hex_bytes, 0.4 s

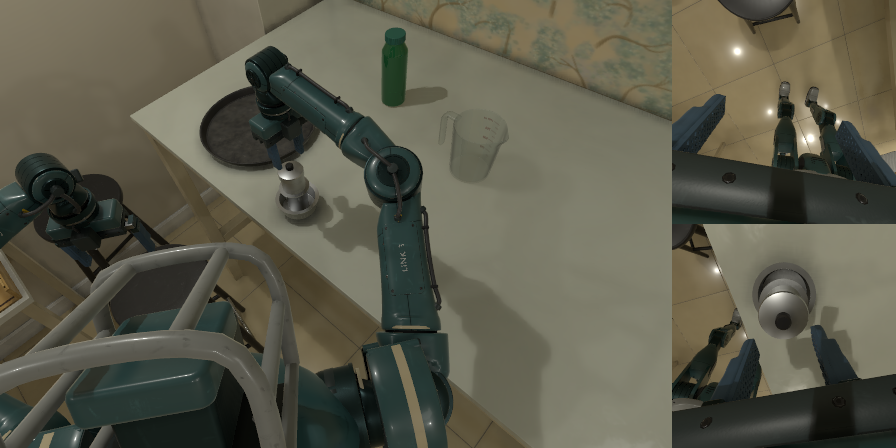R -155 625 639, 0 100 0, 71 0 70, 52. L -467 630 414, 0 100 0, 98 0 20, 110. Base. Camera 812, -7 81 58, 100 8 0

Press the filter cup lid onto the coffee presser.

45E84C6957FA8087FE09F800800800800800800000800800800
